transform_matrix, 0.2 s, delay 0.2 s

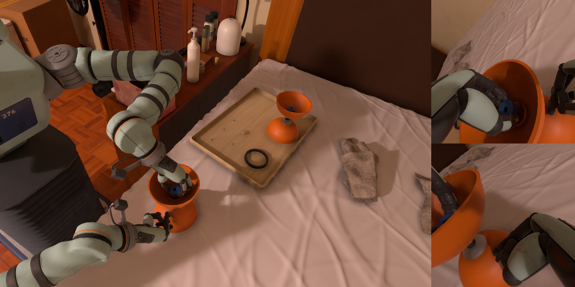R 609 100 50, -28 85 -45, 94 13 -33, 0, tips 18 37 67, 14 41 105, 5 37 62. L 608 143 115, 0 0 -100, -94 -34 0, 16, tips 13 -26 103, 18 -53 105, 4 -56 104. Base. Camera 837 -127 687, -29 61 -74, 85 52 9
right matrix: 0.221 0.935 -0.276 0.609 0.516 0.128 0.847 0.100 0.828 -0.329 -0.455 0.050; gripper: 0.000; thumb: 0.018 0.037 0.067; index: 0.014 0.041 0.105; middle: 0.005 0.037 0.062
left matrix: 0.340 -0.941 0.001 0.608 -0.941 -0.340 0.003 0.143 -0.003 -0.002 -1.000 0.115; gripper: 0.016; thumb: 0.013 -0.026 0.103; index: 0.018 -0.053 0.105; middle: 0.004 -0.056 0.104
base: 0.000 0.000 0.000

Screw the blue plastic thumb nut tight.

right matrix: 0.223 0.935 -0.276 0.610 0.519 0.125 0.845 0.102 0.825 -0.331 -0.458 0.046; thumb: 0.018 0.037 0.068; index: 0.011 0.059 0.108
left matrix: -0.109 -0.994 -0.002 0.609 -0.994 0.109 -0.001 0.142 0.001 0.002 -1.000 0.113; gripper: 0.001; thumb: 0.013 -0.031 0.102; index: 0.018 -0.050 0.104; middle: 0.004 -0.054 0.104
